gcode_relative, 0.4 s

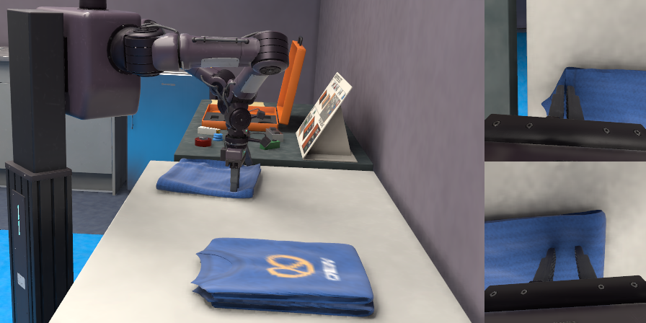R 420 -181 821, 0 0 -100, -75 -66 0, 30. L 620 -23 831, 29 -19 -94, -73 -68 -9, 4. Base. Camera -813 -1567 1387, 65 72 -26, 75 -66 4

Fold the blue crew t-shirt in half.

T1 G91 G1 X0.3 Y-0.2 Z13.0 A0.0 B0.0 C0.0 S65.7
T2 G91 G1 X-0.6 Y0.4 Z13.0 A0.6 B1.2 C0.0 S43.8
